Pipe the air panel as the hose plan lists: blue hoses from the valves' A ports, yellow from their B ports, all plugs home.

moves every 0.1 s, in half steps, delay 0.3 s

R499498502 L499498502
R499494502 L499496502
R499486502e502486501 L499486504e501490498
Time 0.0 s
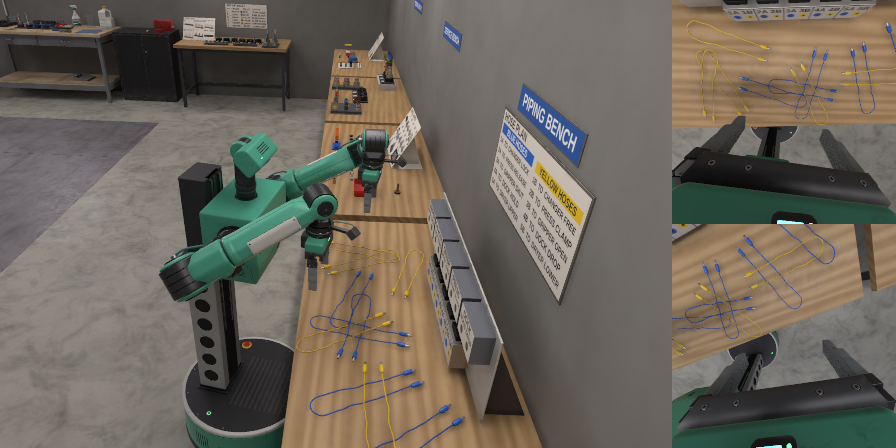C530 R494686511500600500477500403110e414673489 L533682609500600500477500403110e530668693

R497474505e502474500 L497474505e502476500
R497462505e502462500 L497462505e502464500
R497452503e504456501 L497454503e499458496
R499442502e507450503 L499444502e496454493
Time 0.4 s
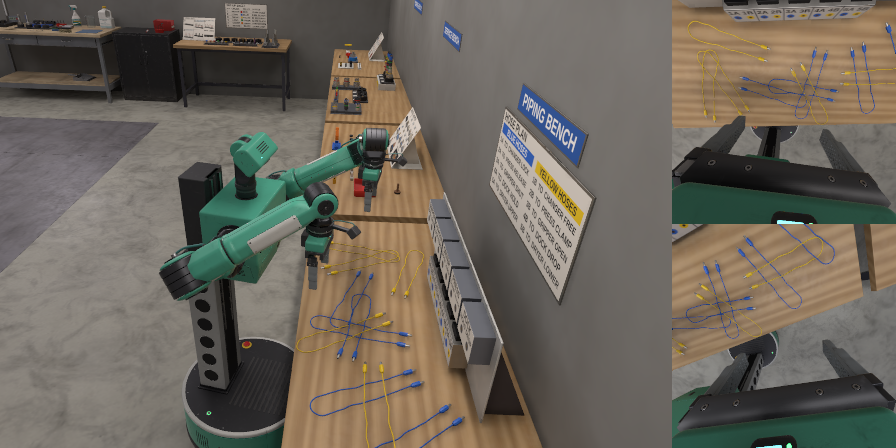C530 R494683511500600500477500403110e414670489 L533680609500600500477500403110e530666693

R499448502e507454503 L499448502e499456494
R499452504e504456501 L499452502e499458496
R499458502e502458500 L499458502e501460498
R499456502e502458500 L497458503e501460498
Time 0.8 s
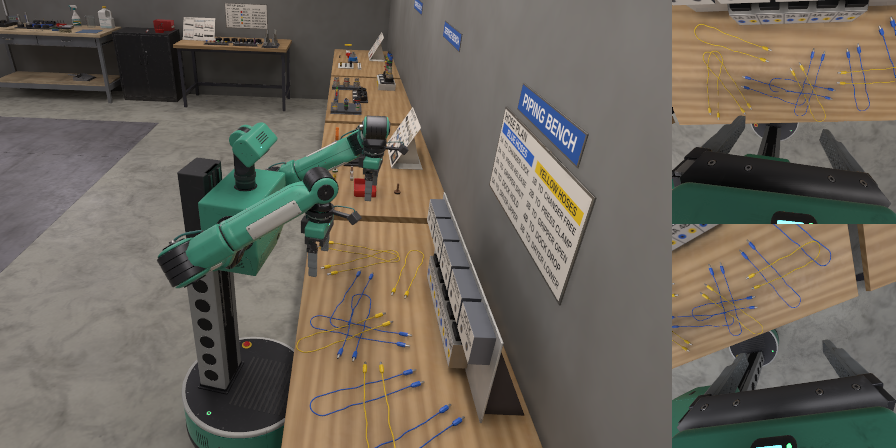C530 R494673511500600500477500403110e414660490 L533669609500600500477500403110e530656692

R497456503e502458500 L497456505e501460498
R497454505e502456501 L497454505e501460498
R497454505e502456501 L499456502e501458498
R499456502e504456499 L499458502e501458498
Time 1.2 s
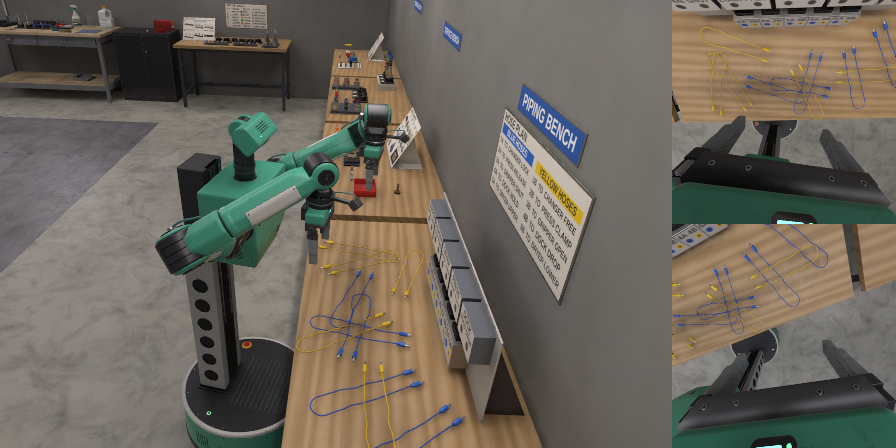C530 R494662511500600500477500403110e414651490 L533659609500600500477500403110e530647692

R499456502e504456499 L499456502e501458498
R499454502e504454501 L499454502e501456498
R499452504e502454501 L497454505e500458498
R497456505e504458501 L497456505e500460498
